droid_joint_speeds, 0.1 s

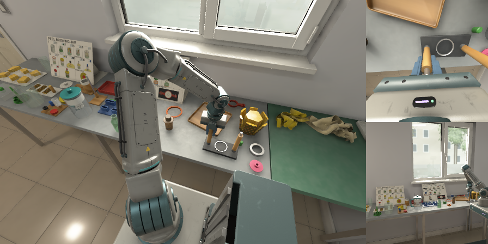R joints 56 41 -59 120 49 49 124, -32 -418 113, 0 0 -100, -100 -2 0, 22. Torso joints 500. Base. Head -72 49. Camera -51 75 733, 21 -63 -75, -95 -32 0

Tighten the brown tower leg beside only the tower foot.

[0.00, -0.01, 0.00, 0.00, -0.01, 0.00, 0.00, 1.00, -0.001, 0.000, 0.000, 0.00, 0.00, 0.00]
